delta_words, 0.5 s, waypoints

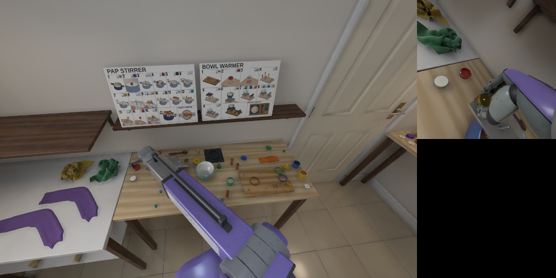R -367 786 602, 0 100 0, -49 0 87, 23, tips 16 27 122, 24 65 123, 6 66 123, -9 31 78, -18 32 71. Base. Camera 892, 0 69 73, 100 0 0

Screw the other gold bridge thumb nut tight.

R right 0 close 20t502523492i498485496m499487495r500499496l502499495 B500500500
